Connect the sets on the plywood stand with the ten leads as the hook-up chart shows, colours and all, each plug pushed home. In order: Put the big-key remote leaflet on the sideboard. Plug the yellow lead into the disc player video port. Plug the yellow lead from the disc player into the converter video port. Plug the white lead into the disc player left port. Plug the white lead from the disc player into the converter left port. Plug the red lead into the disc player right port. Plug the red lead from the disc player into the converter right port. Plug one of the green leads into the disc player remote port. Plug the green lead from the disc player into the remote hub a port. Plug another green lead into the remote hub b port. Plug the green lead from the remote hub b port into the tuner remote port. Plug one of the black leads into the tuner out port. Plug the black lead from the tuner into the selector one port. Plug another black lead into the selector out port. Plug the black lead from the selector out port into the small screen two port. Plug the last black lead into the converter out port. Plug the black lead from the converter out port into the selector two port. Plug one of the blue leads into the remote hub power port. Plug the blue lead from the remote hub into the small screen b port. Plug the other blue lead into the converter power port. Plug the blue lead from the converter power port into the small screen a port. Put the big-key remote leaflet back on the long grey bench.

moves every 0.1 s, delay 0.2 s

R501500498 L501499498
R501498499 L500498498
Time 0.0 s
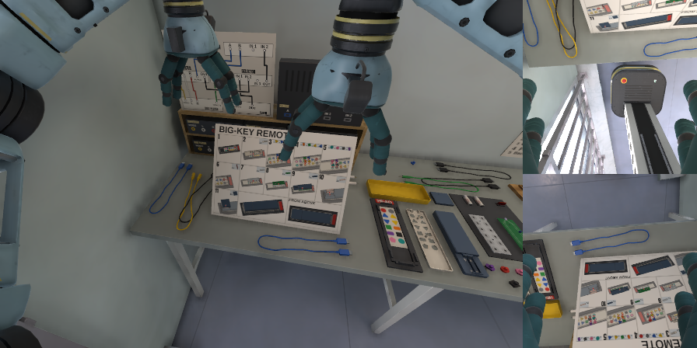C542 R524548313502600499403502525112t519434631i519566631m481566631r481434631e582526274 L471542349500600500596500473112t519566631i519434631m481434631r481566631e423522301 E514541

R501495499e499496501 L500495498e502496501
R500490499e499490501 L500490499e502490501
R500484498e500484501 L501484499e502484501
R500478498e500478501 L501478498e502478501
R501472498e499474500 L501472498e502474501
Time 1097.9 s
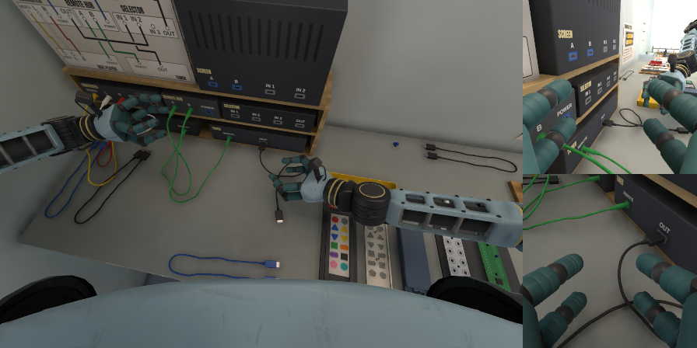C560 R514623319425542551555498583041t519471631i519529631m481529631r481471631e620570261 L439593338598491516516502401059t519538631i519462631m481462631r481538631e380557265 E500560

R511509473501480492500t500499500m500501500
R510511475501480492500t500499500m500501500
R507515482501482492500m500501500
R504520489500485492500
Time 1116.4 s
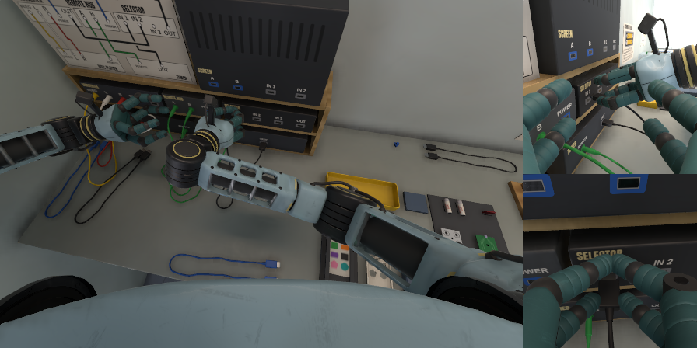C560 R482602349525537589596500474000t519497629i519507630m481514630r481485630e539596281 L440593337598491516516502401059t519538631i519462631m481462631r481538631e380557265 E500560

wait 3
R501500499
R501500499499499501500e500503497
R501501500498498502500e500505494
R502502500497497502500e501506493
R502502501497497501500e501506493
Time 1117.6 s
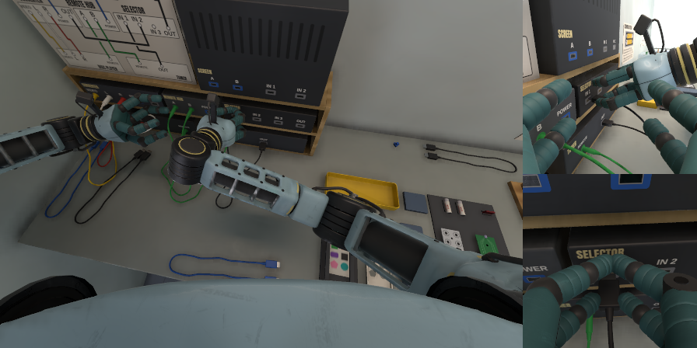C560 R482603350521541589597501477000t519497629i519507630m481514630r481485630e539598278 L440593337598491516516502401059t519538631i519462631m481462631r481538631e380557265 E500560

R502501500498498501500
hold
hold
hold
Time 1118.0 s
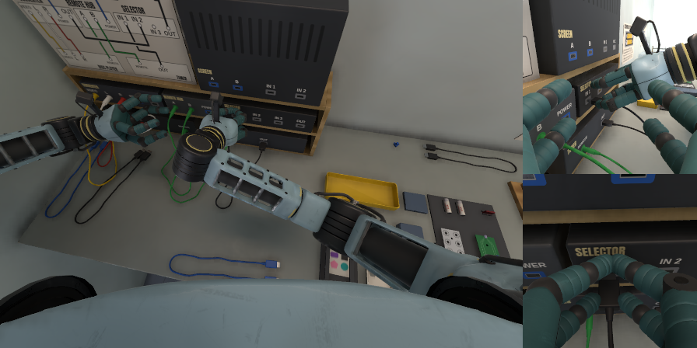C560 R483604351517545588598501480000t519497629i519507630m481514630r481485630e539600276 L440593337598491516516502401059t519538631i519462631m481462631r481538631e380557265 E500560

hold
hold
hold
R502500499
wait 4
R501499499
hold
R501499500
hold
hold
hold
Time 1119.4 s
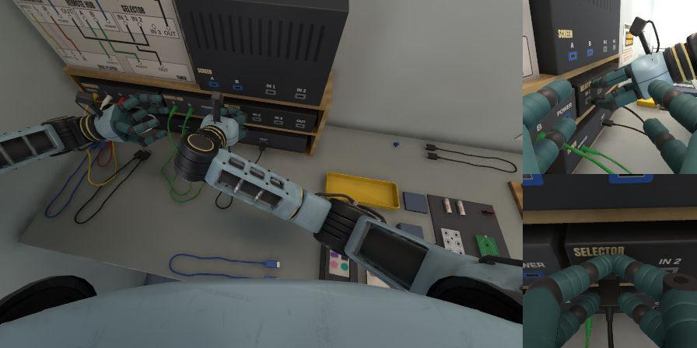C560 R483605351517545588598502480000t519497629i519507630m481514630r481485630e540600276 L440593337598491516516502401059t519538631i519462631m481462631r481538631e380557265 E500560

hold
R501498499
R501498500
hold
R501499501
R501500501
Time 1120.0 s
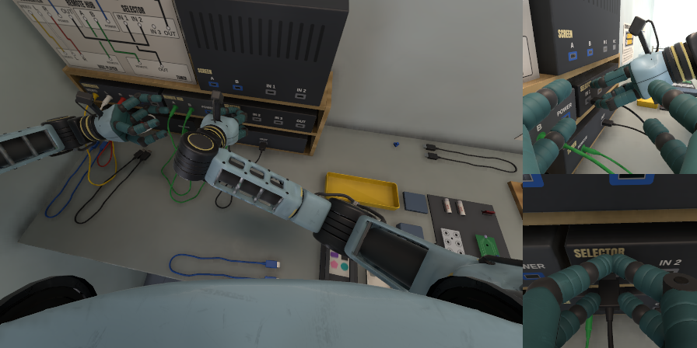C560 R483604351517545588598502480000t519497629i519507630m481514630r481485630e540600276 L440593337598491516516502401059t519538631i519462631m481462631r481538631e380557265 E500560

hold
hold
R502500500
hold
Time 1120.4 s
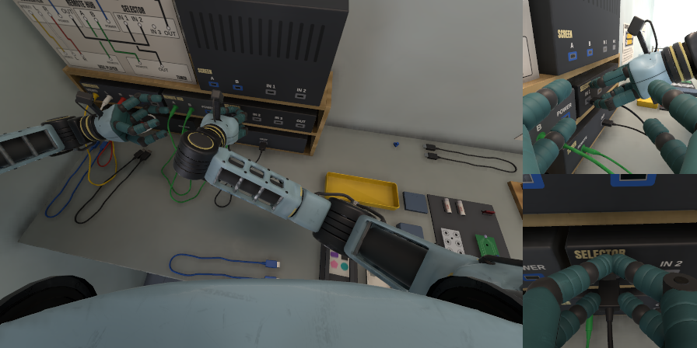C560 R483604351517545588598502480000t519497629i519507630m481514630r481485630e539600276 L440593338598491516516502401059t519538631i519462631m481462631r481538631e380557265 E500560

hold
hold
R503499500
hold
R502499500
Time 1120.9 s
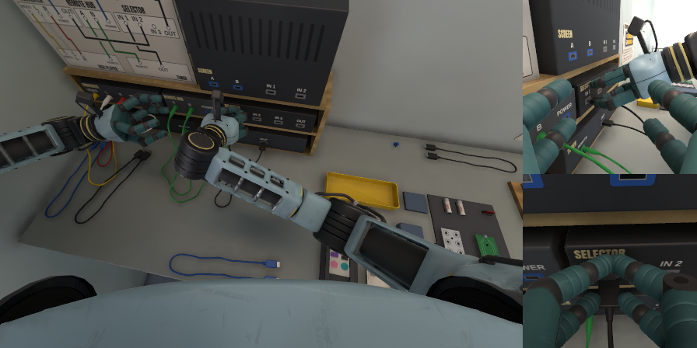C560 R483604351517545588598502480000t519497629i519507630m481514630r481485630e540600276 L440593338598491516516502401059t519538631i519462631m481462631r481538631e380557265 E500560

hold
hold
hold
hold
R501500501
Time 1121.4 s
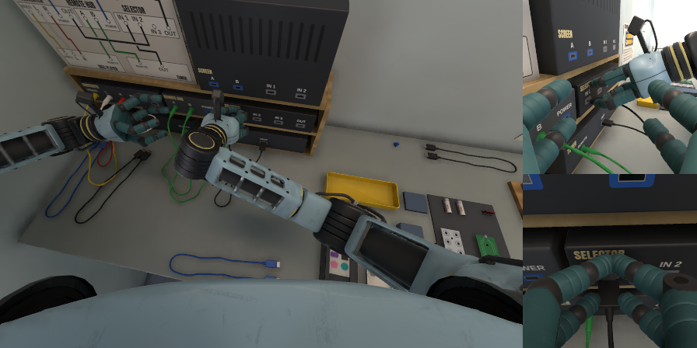C560 R483604351517545588598502480000t519497629i519507630m481514630r481485630e540600276 L440593338598491516516502401059t519538631i519462631m481462631r481538631e380557265 E500560

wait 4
R502500501
hold
hold
R502501502
hold
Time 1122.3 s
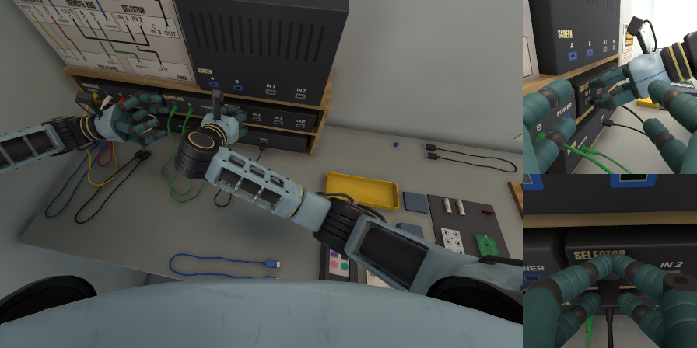C560 R483604352517545588598502480000t519497629i519507630m481514630r481485630e540600276 L440593338598491516516502401059t519538631i519462631m481462631r481538631e380557265 E500560

hold
Rm500469482
R503500501
R503499502
hold
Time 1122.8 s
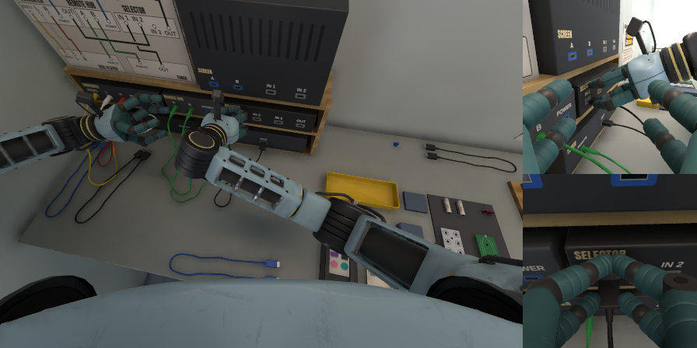C560 R483605352517545588598502480000t519497629i519507630m481514630r481485630e540600277 L440593338598491516516502401059t519538631i519462631m481462631r481538631e381557265 E500560

hold
hold
R502500502
hold
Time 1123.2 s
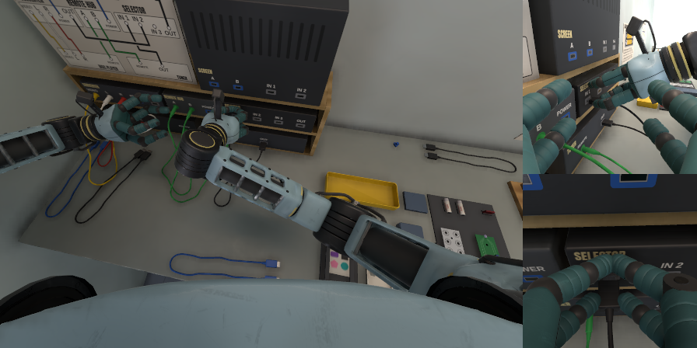C560 R483604352517545588598502480000t519497629i519507630m481514630r481485630e540600277 L440593338598491516516502401059t519538631i519462631m481462631r481538631e381557265 E500560

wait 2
R502500502502500500500
R502500502505500499500
R502501502507500499500
R502501502508500498500
R502501502508500498500
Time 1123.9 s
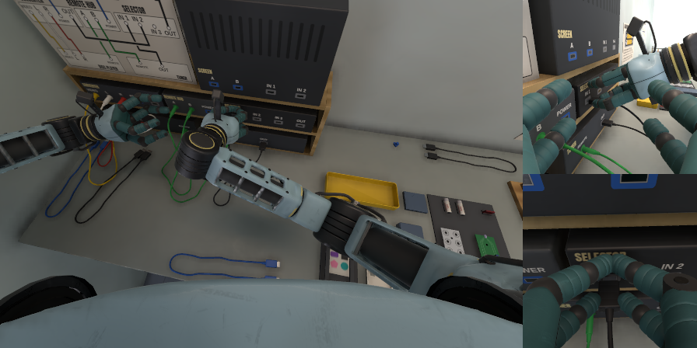C560 R483604352517543589598502481000t519497629i519507630m481514630r481485630e540600277 L440593338598491516516502401059t519538631i519462631m481462631r481538631e381557265 E500560

R503501502508500498500
R503501502508500499500
R503501503508500499500
R503500503507501499500
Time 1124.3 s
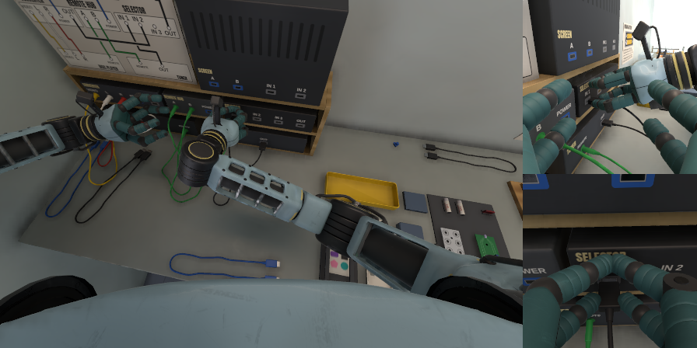C560 R483604352517535592598502481000t519497629i519507630m481514630r481485630e541601276 L440593338598491516516502401059t519538631i519462631m481462631r481538631e381557266 E500560

hold
hold
hold
R503500504
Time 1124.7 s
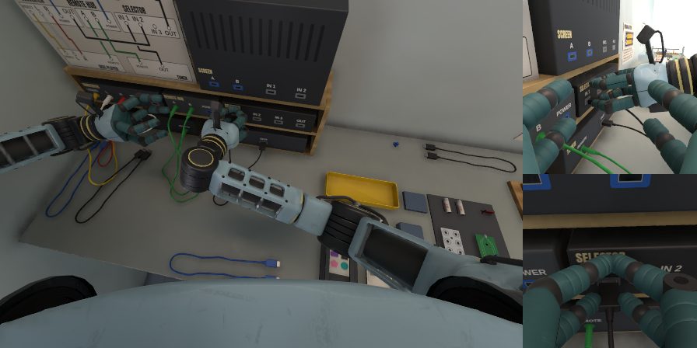C560 R483604352518529594598502481000t519497629i519507630m481514630r481485630e542601276 L440593338598491516516502401059t519538631i519462631m481462631r481538631e381557266 E500560

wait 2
Rt500522486i500467475m500465478r500535479
R503500504503500499500t500522485i500466474m500464477r500535478
R503501505504500499500
R503501505505500499500r500536477
R503501505505500499500
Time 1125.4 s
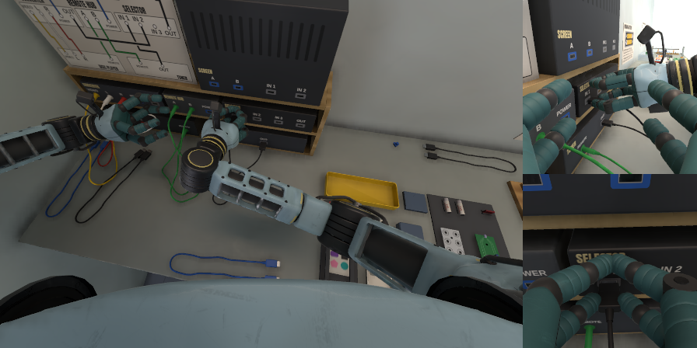C560 R483604353518528594598502481000t519497629i519506630m481514630r481485630e542601276 L440593338598491516516502401059t519538631i519462631m481462631r481538631e381557266 E500560

R503501504506500499500
R503500503506500499500
R503500503506500499500
R504500504
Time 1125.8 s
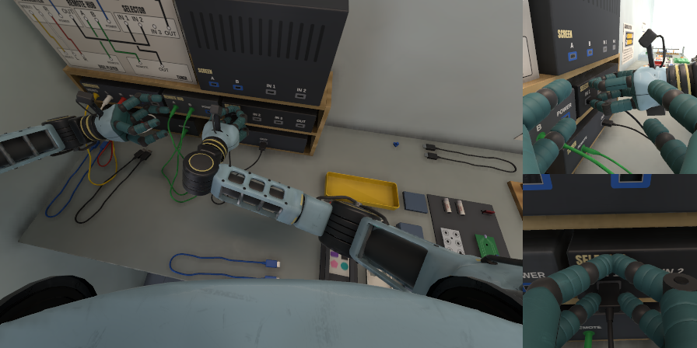C560 R483604353518523596598502481000t519497629i519507630m481514630r481485630e542602276 L440593338598491516516502401059t519538631i519462631m481462631r481538631e381557266 E500560

R504499505
hold
R503499506502501500500
hold
hold
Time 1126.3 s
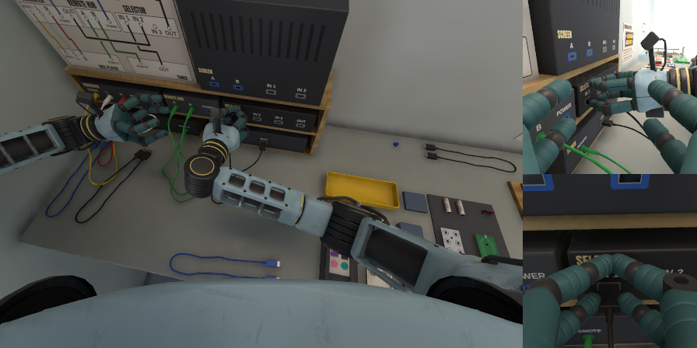C560 R483604353518520596598502481000t519497629i519507630m481514630r481485630e543602276 L440593338598491516516502401059t519538631i519462631m481462631r481538631e381557266 E500560

hold
hold
R502500501501500500500
R502500502
R502500501
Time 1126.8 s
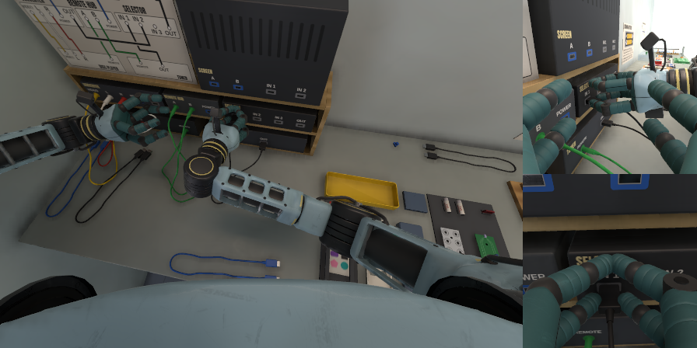C560 R483604353518520596598502481000t519497629i519507630m481514630r481485630e543602276 L440593338598491516516502401059t519538631i519462631m481462631r481538631e381557266 E500560

R502500500
R501500498
R501500497
hold
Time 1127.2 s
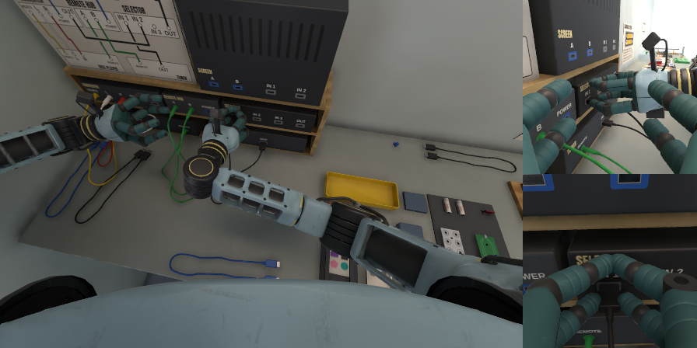C560 R483604353518519596598502481000t519497629i519507630m481514630r481485630e543602276 L440593338598491516516502401059t519538631i519462631m481462631r481538631e381557265 E500560

R501499497
hold
hold
hold
hold
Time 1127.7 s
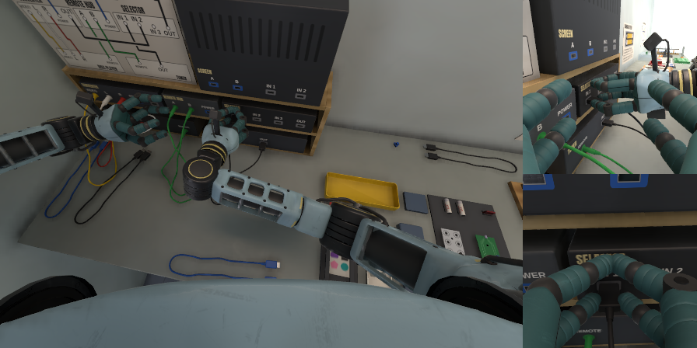C560 R483604352518519596598502481000t519497629i519507630m481514630r481485630e542602275 L440593337598491516516502401059t519538631i519462631m481462631r481538631e380557264 E500560

R501499497
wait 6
R501499498
hold
hold
hold
Rt500520487i500468476m500466479r500534479
Rt500508494i500481488m500478489r500522489
Rt500491500i500503498m500497498r500504498
Rt500482502i500515501m500507501r500494501
